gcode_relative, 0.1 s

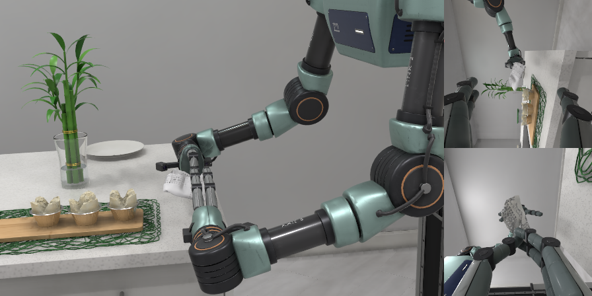R 411 -156 1027, 0 100 0, 0 0 -100, 0, tips 0 -1 144, 12 2 146, -12 4 148. L 413 29 1018, 1 -100 -1, 2 2 -100, 126, tips 0 75 145, 12 -74 147, -12 -74 147. Camera 485 1097 1415, -10 -96 -25, -99 12 -4

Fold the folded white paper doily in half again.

T2 G91 G1 X-0.8 Y-2.6 Z0.2 A-0.3 B0.2 C-0.4 S126.1
